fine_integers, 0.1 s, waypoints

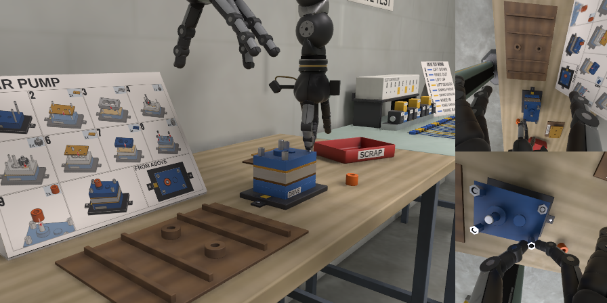R 415 -43 117, 0 0 -100, 33 -94 0, 9, tips 0 -13 145, 23 104 128, 0 13 145, -23 102 130. L 426 254 293, 0 0 -100, 100 0 0, 126, tips 0 76 145, 23 -103 129, 0 -74 147, -23 -103 129. Base. Camera -32 737 287, 65 -73 -21, -75 -66 -1
41531,-4308,11746,-30925,-5264,8,859,0,-1343,14458,2303,10392,12781,0,1286,14526,-2303,10178,12994,42641,25425,29252,22241,22159,3,12610,0,7554,14500,2303,-10260,12876,0,-7409,14653,-2303,-10267,12914,0,0,0

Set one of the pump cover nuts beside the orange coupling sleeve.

41494,-4290,11754,-29966,-9319,37,0,0,-713,14213,2303,10342,12831,0,398,14179,-2303,10397,12770,42598,25430,29202,22293,22129,-28,12610,0,7574,14486,2303,-10267,12868,0,-7410,14653,-2303,-10221,12923,18,44,1
